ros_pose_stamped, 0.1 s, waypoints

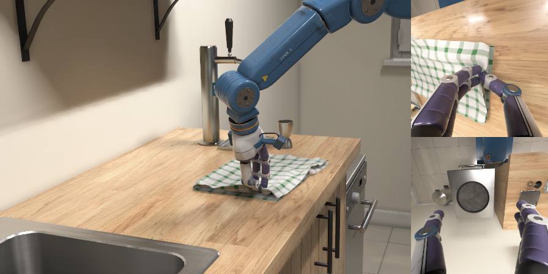R 532 -233 1334, 0 0 -100, 0 100 0, 126, tips 0 -75 146, 12 74 147, -12 74 147. L 474 571 943, -4 -38 -92, 10 92 -38, 0, tips 0 7 146, 12 -4 148, -12 -5 147. Camera 76 1709 1340, 40 -88 -23, -91 -41 -4
right_pose: {position: {x: 0.5325, y: -0.2335, z: 1.3340}, orientation: {x: 0.001, y: -1.000, z: 0.000, w: 0.001}}
right_gripper: {position: 0.1261}
right_thumb: {thumb_x: 0.0000, thumb_y: -0.0749, thumb_z: 0.1456}
right_index: {index_x: 0.0115, index_y: 0.0736, index_z: 0.1467}
right_middle: {middle_x: -0.0115, middle_y: 0.0736, middle_z: 0.1467}
left_pose: {position: {x: 0.4739, y: 0.5713, z: 0.9433}, orientation: {x: -0.055, y: -0.979, z: 0.194, w: 0.009}}
left_gripper: {position: 0.0000}
left_thumb: {thumb_x: 0.0000, thumb_y: 0.0068, thumb_z: 0.1462}
left_index: {index_x: 0.0115, index_y: -0.0041, index_z: 0.1478}
left_middle: {middle_x: -0.0115, middle_y: -0.0049, middle_z: 0.1469}

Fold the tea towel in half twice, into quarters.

right_pose: {position: {x: 0.5335, y: -0.2341, z: 1.3343}, orientation: {x: 0.001, y: -1.000, z: 0.000, w: 0.001}}
left_pose: {position: {x: 0.4747, y: 0.5712, z: 0.9413}, orientation: {x: -0.056, y: -0.979, z: 0.195, w: 0.007}}
left_gripper: {position: 0.0148}
left_thumb: {thumb_x: 0.0000, thumb_y: 0.0258, thumb_z: 0.1462}
left_index: {index_x: 0.0115, index_y: -0.0191, index_z: 0.1468}
left_middle: {middle_x: -0.0115, middle_y: -0.0258, middle_z: 0.1469}
